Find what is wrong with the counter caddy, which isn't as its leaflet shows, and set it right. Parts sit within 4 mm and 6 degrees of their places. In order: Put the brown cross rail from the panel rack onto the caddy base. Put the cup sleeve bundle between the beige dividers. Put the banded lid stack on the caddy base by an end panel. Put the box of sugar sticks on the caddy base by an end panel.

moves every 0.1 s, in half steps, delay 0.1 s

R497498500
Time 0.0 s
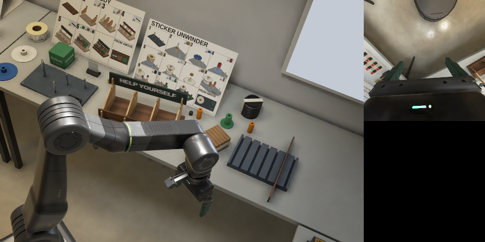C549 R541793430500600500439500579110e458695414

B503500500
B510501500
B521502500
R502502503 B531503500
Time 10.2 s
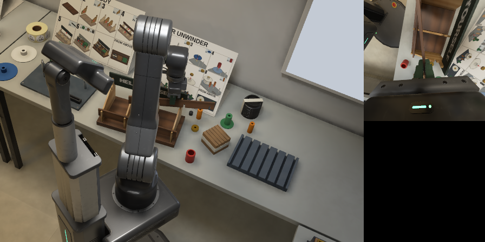C549 R525824557501600500503500600005e504697499

R407496556501526502500
R414508555500524500500
R423520551500522500500
R448530537501514502500
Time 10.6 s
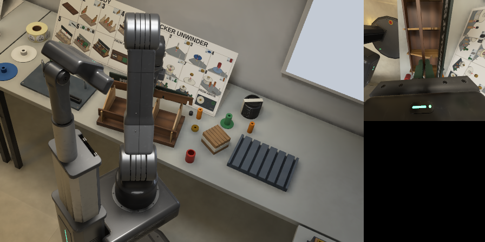C549 R505825569501600499522500597005e496699504

R473534520501508502500
R492524506
R498508501
hold
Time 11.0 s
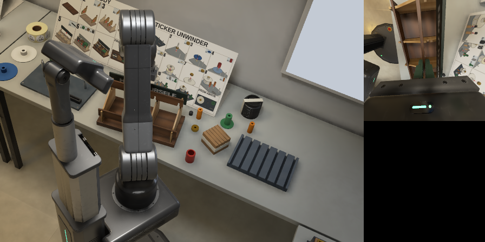C549 R500831573501600500528500596005e492703512

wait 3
R503500498
hold
hold
R502498499
hold
hold
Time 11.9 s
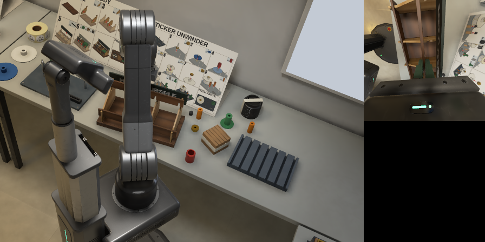C549 R500831573501600500528500596005e492703512

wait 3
R507510510501498502500
R511520522
R510532517
R505538506
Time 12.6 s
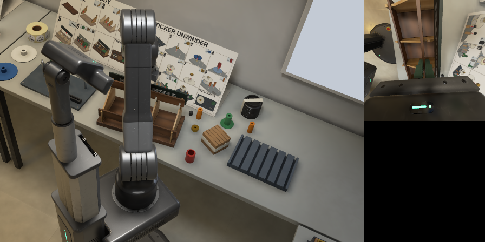C549 R501833576500600500527500596005e493704516

R502540499
R500538497
R500536497
R500530497
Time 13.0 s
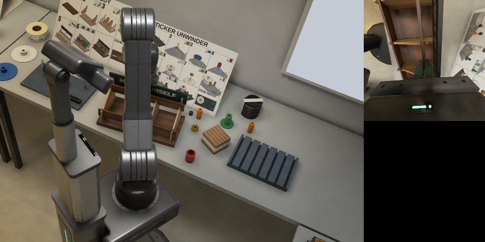C549 R502842577500600500527500596005e492708523

R502516499
hold
R500500497
R499500498
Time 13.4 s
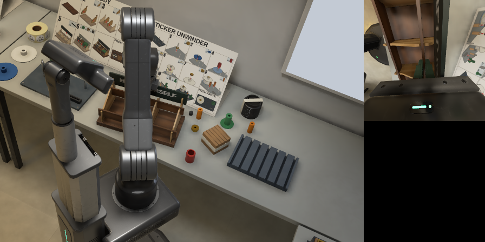C549 R502846577500600500527500596005e492711526

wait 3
R502500499500500500510
R502500499500500500508
hold
hold
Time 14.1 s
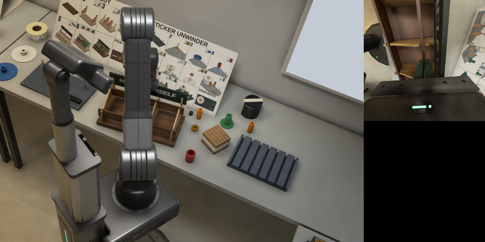C549 R502846577500600500527500596005e492711526

hold
R500498497
hold
hold
R499472498
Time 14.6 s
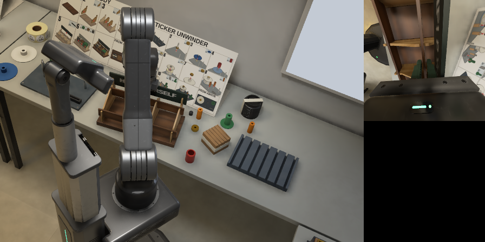C549 R502846577500600500527500596013e492711526

R502446496
R510440487500496500500
R524452475500492500500
R546472458500482500500
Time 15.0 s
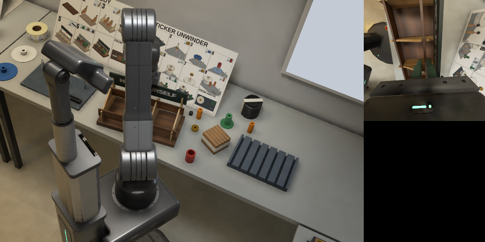C549 R503836575500600500525500597013e493706519

R568488444500472500512
R580496437500466500500
R586500435500464500540
R589502438500462500540
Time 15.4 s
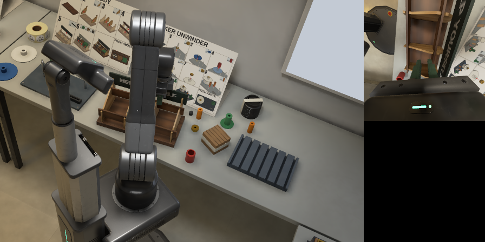C549 R518834563499600501504500600027e500701510

R591502441499462498540
R593506444499464498532
R596510448499464498533
R597516456499464498500
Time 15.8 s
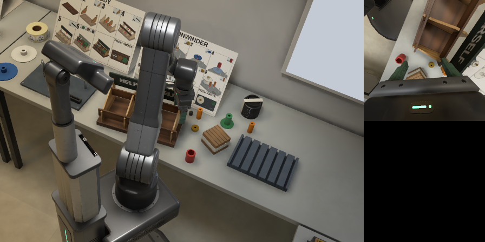C549 R538835550499600500475499597098e509700506

R598522461500462500500
R597528466500464500500
R591532471500466497500
R571530481500472497500
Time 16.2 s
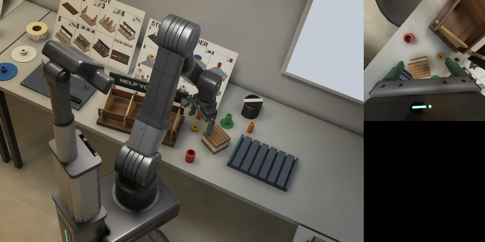C549 R560840542498600500450499586110e522703508

R549524488499482498500
R525514494499492498500
hold
hold
